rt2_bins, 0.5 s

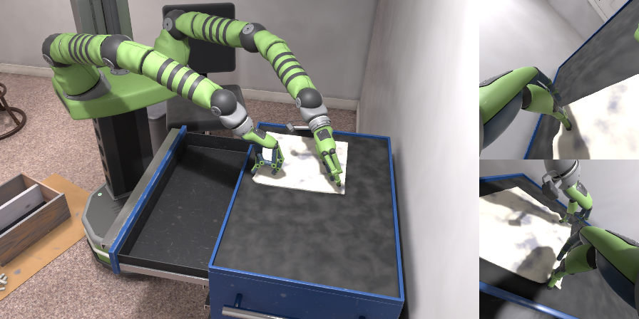R 844 119 991, 7 1 -100, 72 69 6, 27, tips 17 10 146, 15 72 144, 7 33 78. L 995 269 993, 46 11 -88, -81 45 -37, 28, tips 17 -10 146, 15 -72 144, 7 -33 79. Camera 1705 -522 1835, -67 43 -60, 54 84 0

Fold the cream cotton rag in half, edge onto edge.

0 119 134 160 131 130 107 196 128 128 128 128 128 128 128 128 128 121 136 159 132 131 124 196 128 128 128 128 128 128 128 128 128
